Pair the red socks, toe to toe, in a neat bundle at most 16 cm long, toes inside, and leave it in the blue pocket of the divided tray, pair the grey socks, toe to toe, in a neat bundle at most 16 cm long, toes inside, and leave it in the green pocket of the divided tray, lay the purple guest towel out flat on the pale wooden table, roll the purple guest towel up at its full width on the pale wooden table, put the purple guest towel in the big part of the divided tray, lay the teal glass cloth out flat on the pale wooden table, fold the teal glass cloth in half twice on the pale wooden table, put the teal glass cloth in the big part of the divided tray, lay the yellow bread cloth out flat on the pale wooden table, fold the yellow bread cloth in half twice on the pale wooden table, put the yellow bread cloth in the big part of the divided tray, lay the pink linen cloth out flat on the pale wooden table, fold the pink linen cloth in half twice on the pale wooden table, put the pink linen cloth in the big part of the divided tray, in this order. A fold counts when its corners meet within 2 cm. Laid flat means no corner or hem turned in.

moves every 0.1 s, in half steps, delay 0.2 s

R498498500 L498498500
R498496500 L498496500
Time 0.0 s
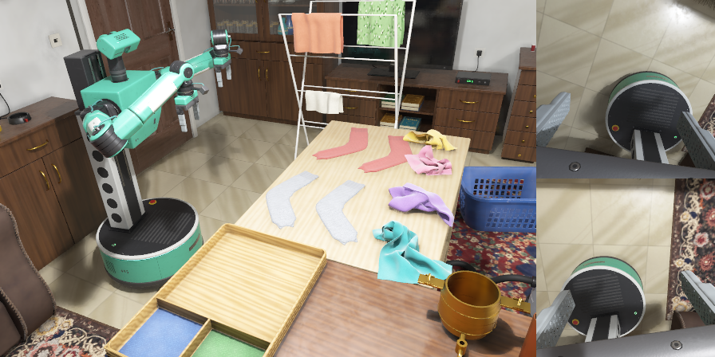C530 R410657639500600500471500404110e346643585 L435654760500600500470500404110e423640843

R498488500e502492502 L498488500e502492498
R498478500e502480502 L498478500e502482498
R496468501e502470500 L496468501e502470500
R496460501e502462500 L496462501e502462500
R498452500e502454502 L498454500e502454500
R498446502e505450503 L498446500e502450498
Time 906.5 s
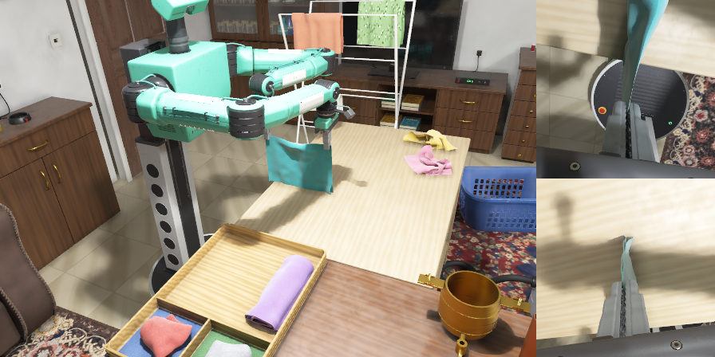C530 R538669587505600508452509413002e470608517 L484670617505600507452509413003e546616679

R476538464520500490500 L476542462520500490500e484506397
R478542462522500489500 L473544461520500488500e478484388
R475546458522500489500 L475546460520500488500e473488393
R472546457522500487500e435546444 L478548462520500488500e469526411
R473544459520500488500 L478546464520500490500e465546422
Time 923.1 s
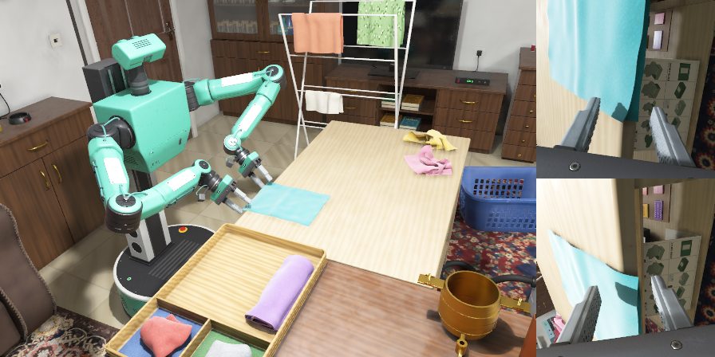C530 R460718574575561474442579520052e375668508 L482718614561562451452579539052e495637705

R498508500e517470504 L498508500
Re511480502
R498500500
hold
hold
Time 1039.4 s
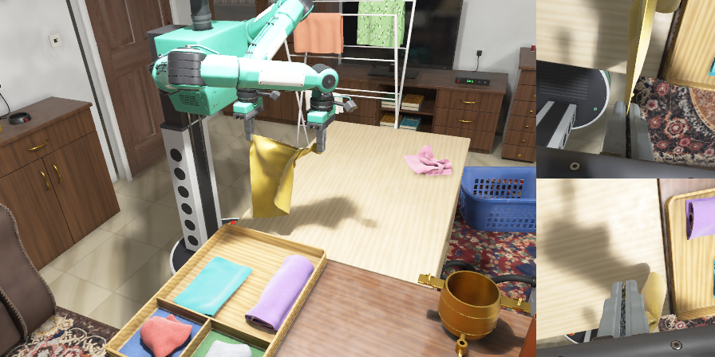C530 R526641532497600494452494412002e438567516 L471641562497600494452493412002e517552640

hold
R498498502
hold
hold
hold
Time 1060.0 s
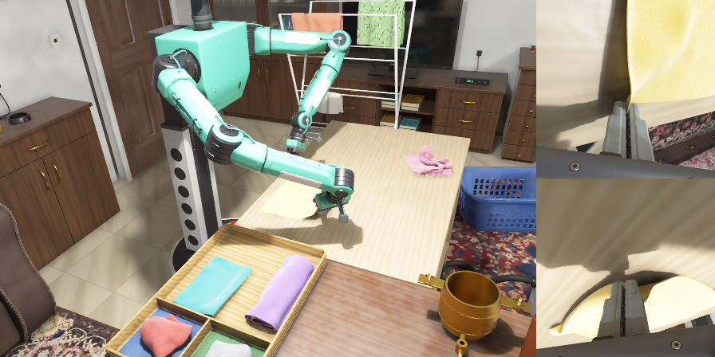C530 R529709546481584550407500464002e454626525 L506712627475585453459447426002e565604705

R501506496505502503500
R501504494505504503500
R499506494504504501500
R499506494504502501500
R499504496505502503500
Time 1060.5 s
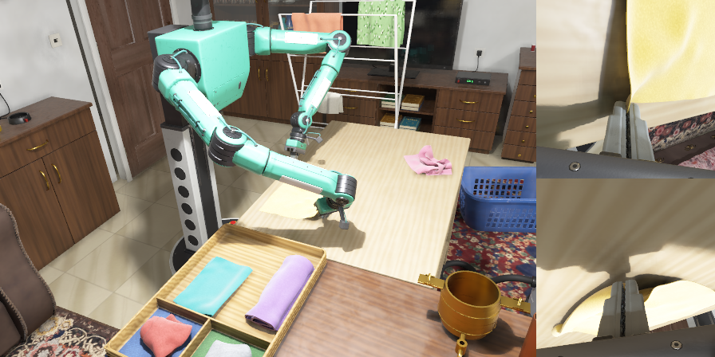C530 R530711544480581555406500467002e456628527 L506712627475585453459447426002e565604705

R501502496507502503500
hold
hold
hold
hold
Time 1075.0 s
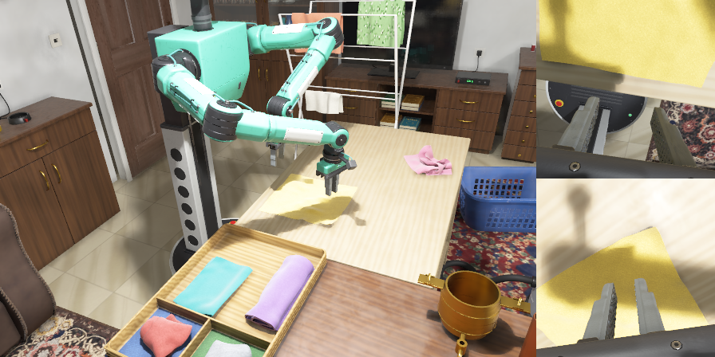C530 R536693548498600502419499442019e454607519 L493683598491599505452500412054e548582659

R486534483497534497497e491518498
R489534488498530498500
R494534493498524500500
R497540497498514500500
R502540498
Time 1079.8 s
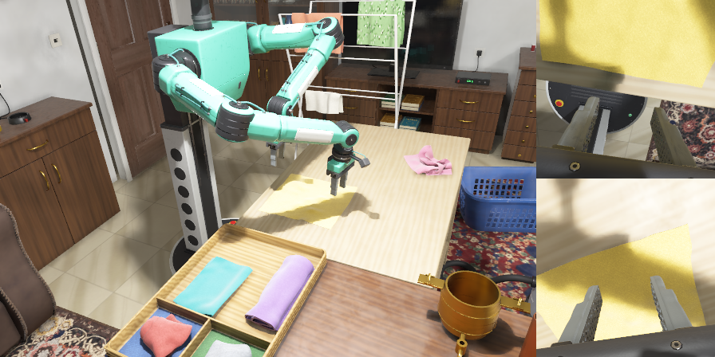C530 R545693559492600505442500419054e466609529 L493683598491599505452500412054e548582659

R509496523500490500500
R502498508500496500500
R498498502
hold
R498498502 L498502502
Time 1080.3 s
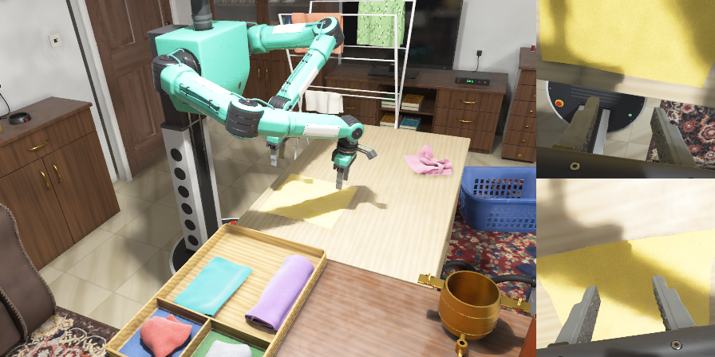C530 R548692565491599506452501412054e470610532 L493683598491599505452500412054e548582659

R500506502500500498500 L499516504500500498500
R503518503497502497500 L497534505497500497500
R503530503496502493500 L497554505496502493500
R503538505494502491500 L495568505494502491500
R503540503494502491500e504514507 L495570505494502491500e484534475
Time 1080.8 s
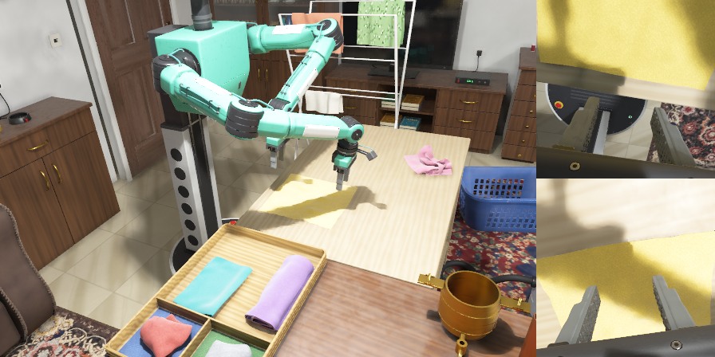C530 R549695565493600505451501413054e470611532 L493688599492600504452500412054e547586657

R503538503494500491500 L495566503494502491500
R502536500496500493500 L498556502
R500538500497502495500e499516506 L500550502497500495500e500550498
R500536500e504522511 L503544503e506558509
R500532500 L501538504e504552507
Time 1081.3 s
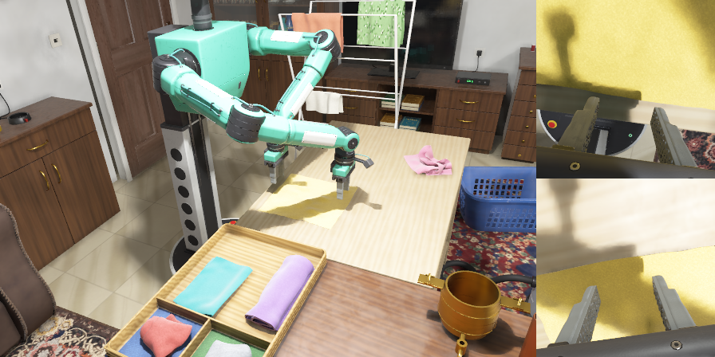C530 R550705565500600501450501413054e470615533 L492705599499600501450500413054e544595652

R500524500 L500528502
R498516502 L498518500
hold
R498500502
hold
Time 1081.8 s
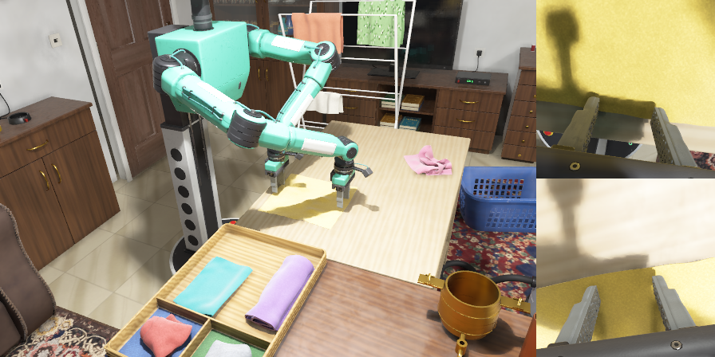C530 R550713565500600500450500413054e471619535 L492713599500600500450500413054e544603653

hold
R500500502 L500500502
R499504504 L500504500
R499508504 L500508502
R499510504500498500500 L498508502
R499510504 L498508502
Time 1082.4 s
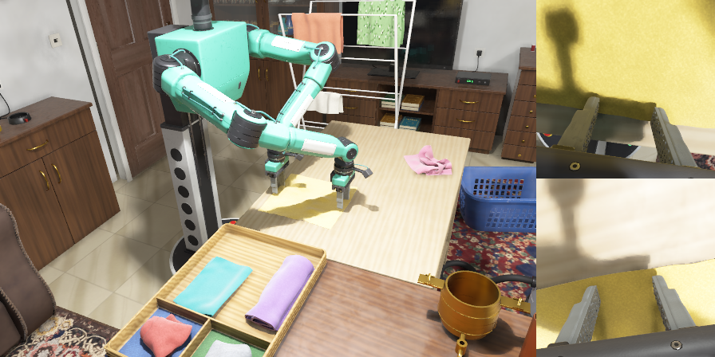C530 R550713565500600500450500413054e471620535 L492714599500600500450500413054e544604652

R499508506 L498508502e504520509
R499508504 L501508504e507528515
R499508504 L501508504e508530517
R499506504 L501508504e504524511
R498498502 L500498502e500498500
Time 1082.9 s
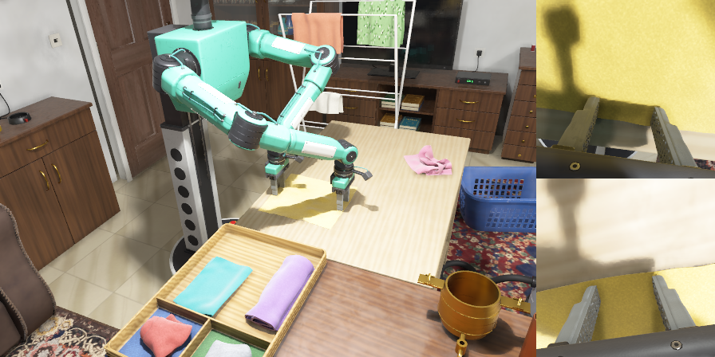C530 R550716566500600500451501413054e471621536 L493716599500600500450500413054e545609654

hold
hold
hold
L498498502
hold
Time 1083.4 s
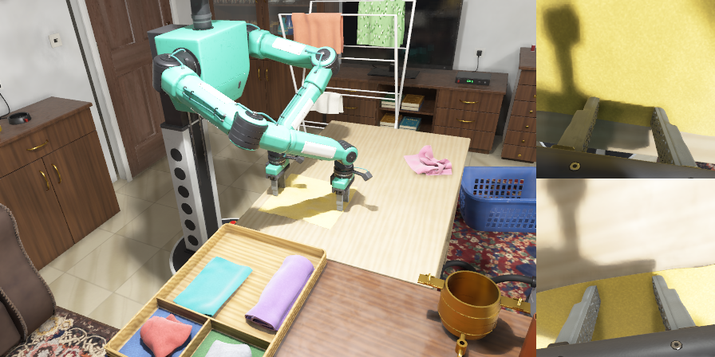C530 R550716566500600500451500413054e471621536 L493717599500600500450500413054e545608654

hold
R500500498 L498500502
L497502503
R498502498 L497504503
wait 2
R498504500500500500490 L498504502500502500490
R498504500500500500490 L498504502500502502490
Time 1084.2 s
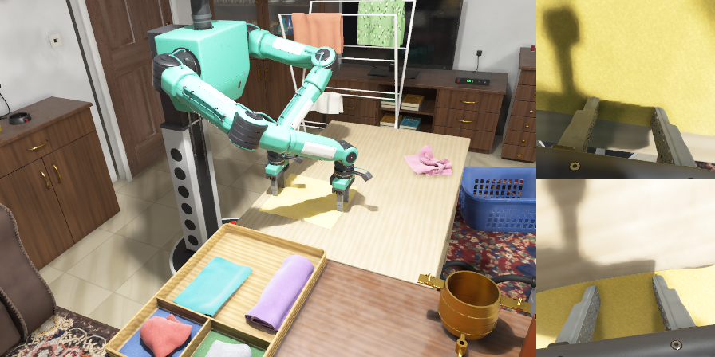C530 R550716566501600500451500413054e471621536 L492717599501600500450500413054e544608654

L498504502500500502490
R498504502500500500503 L498502502500498500503
hold
hold
R498502502500500500494 L500504502500500500490
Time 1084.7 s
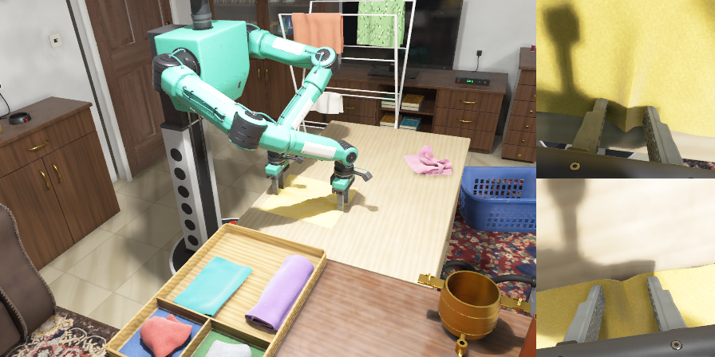C530 R550716565501600500451500413044e471621536 L492717599500600500450500413047e544608654

L500504502500500500490
L498502502500500500503
hold
R498504502500500500492 L498502502500500500490
L500504502500500500490
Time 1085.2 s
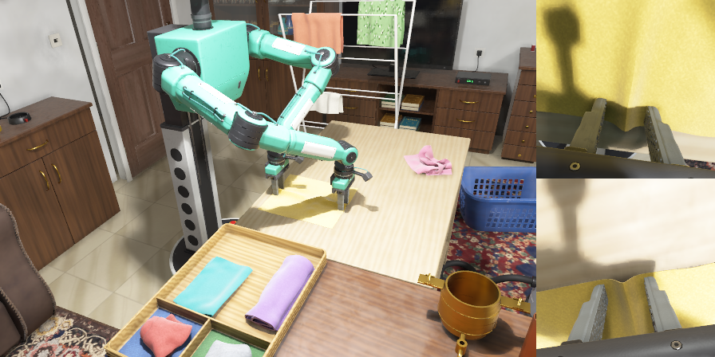C530 R550716565501600500451500413038e471621536 L492717599500600500450500413040e544608654

R497502503500500500503
L501502504500500500504
R498504500500500500490 L500502502500500500495
R498504500500500500490 L498504502500500500490
hold
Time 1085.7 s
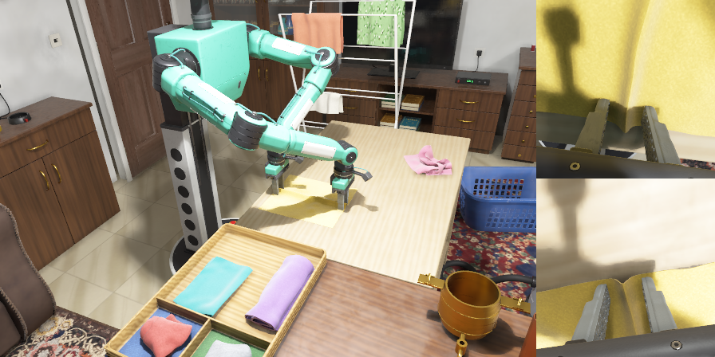C530 R550716566501600500451500413034e471621536 L492717599500600500450500413032e545608654

R498502502500500502504 L499504504500500500503
R498502502500500502495 L498502502500500500494
R498504502500500500490 L498502502500500500490
L498504502
R497504503500500500503 L501504504500500500503
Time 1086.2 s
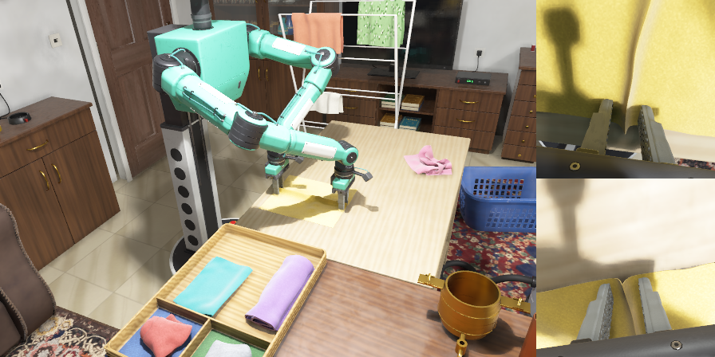C530 R550716565500600500450500413017e471621536 L492717599500600500450500413018e544609654

R497502503500500500494 L501504504500500500494
R497504503500500500490
L498502502500500500490
R498504502500500500503 L498502502500500500490
L498504502500500500490
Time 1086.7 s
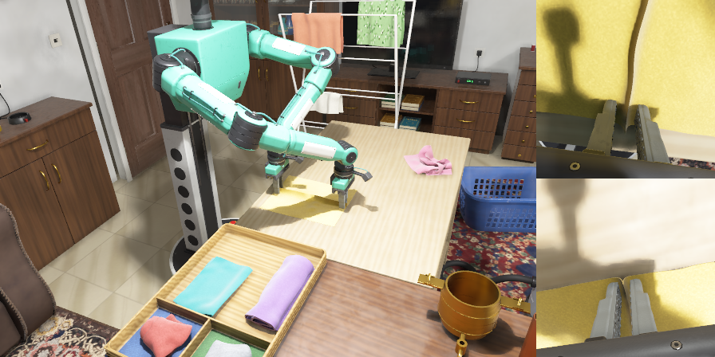C530 R550716565501600500450501413011e471621536 L492717599500600500450500413020e545609654

R498502502 L500504502500500500503
R498502502500500500497 L500504502500500500497
R498504502
hold
R498504502500498500503 L498502502
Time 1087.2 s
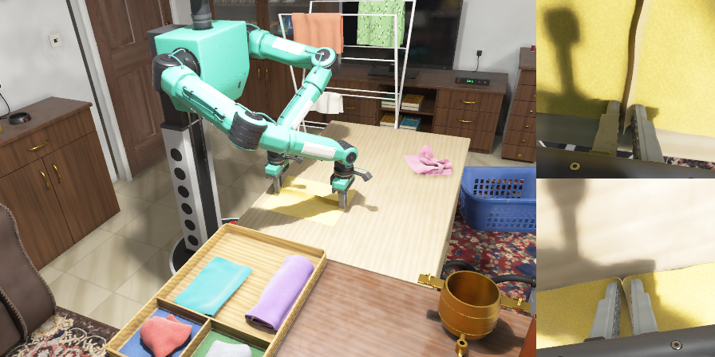C530 R550716566501600500450501413006e471621536 L492717599500600500450500413006e545609654

R498504502500498500495 L498502502500500500495
L498504502
hold
R498502500
hold
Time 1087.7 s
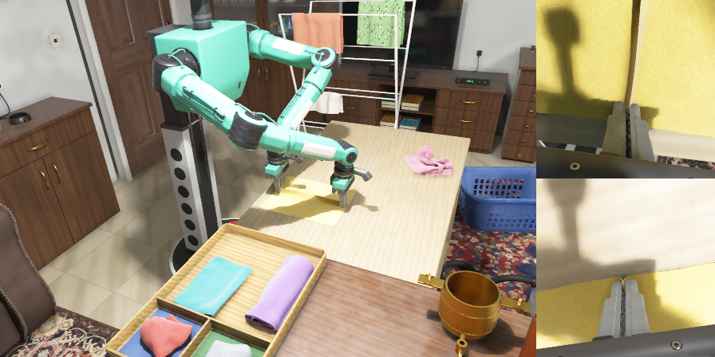C530 R550716565501600500451501413002e471621536 L492717599501600500450500413002e544609654

R498504502
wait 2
R497496503 L498496502
R497488503 L498488502
R497474505 L499476504
R497462507 L498464509
R496456509 L498456509500498500500
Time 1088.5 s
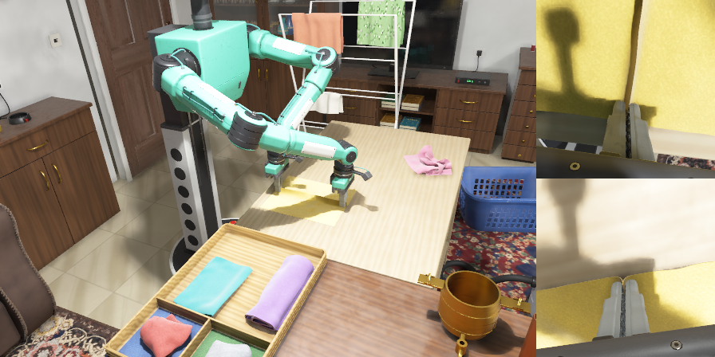C530 R550714566501600500451501413002e471620535 L492715599500600500450500413002e545607655

R494454511498500502500 L498454509
R497448515 L499450513e510466510
R498444519 L497446517e513458514
R497438523 L495440524e514458517
R494436530e504482499 L494440528e515460521
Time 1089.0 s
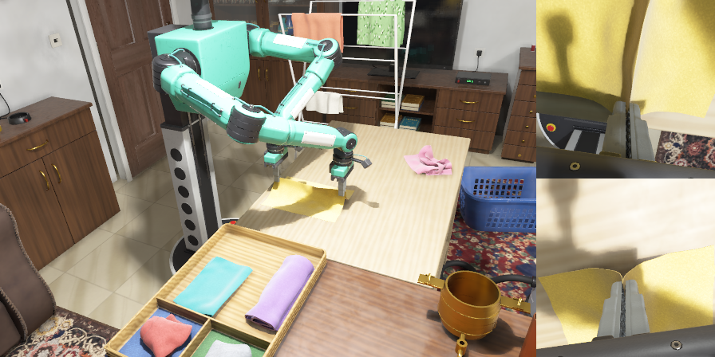C530 R549702568500600500451500413002e470613533 L492702602500600500451500413002e548598657

R495436536e506470501 L495440532e515458523
R492448541e511472504 L495448536e514462526
R499450543502498500500 L499452541502498500500
R498460547504498499500 L498460547504498499500
R500464555505500497500 L497464554506500499500
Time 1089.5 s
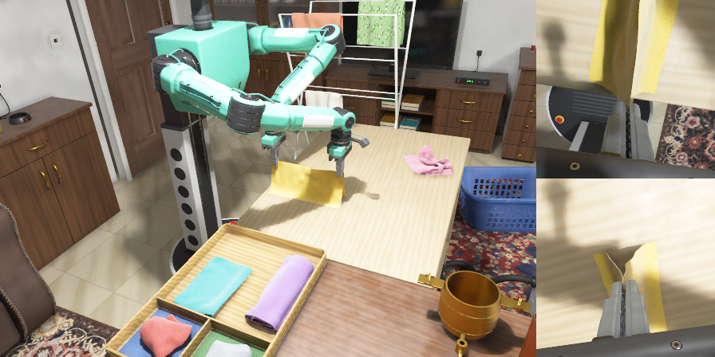C530 R548688577500600500451500413002e472605532 L491688610501600500451500413002e551588663

R499470562505500497500 L496468558505500497500
R502472567505500497500 L498472566505500497500
R502476569505500497500 L501476569505500497500e513472532
R503482561 L503484563e513478532
R502486547504500499500 L504488546504500499500
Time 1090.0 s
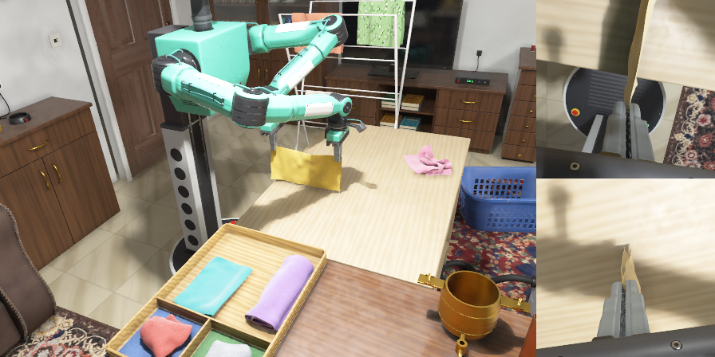C530 R549680593503600505451505413002e475603536 L491680625503600504451505413002e555580671

R501494524 L502494526
hold
hold
hold
hold
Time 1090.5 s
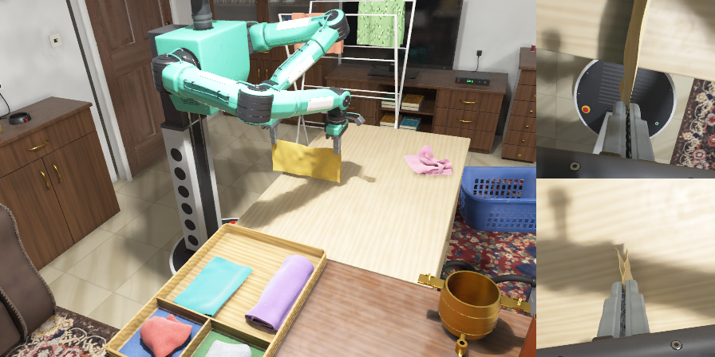C530 R549679599503600506451507413002e478603538 L492679631503600506451507413002e556578674

hold
R496498501
hold
hold
R498498500
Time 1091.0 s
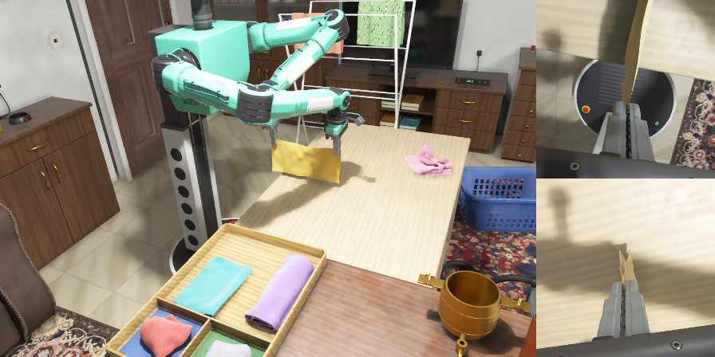C530 R549679598503600506451507413002e477603538 L492679631503600506451506413002e556578674

hold
hold
hold
hold
hold
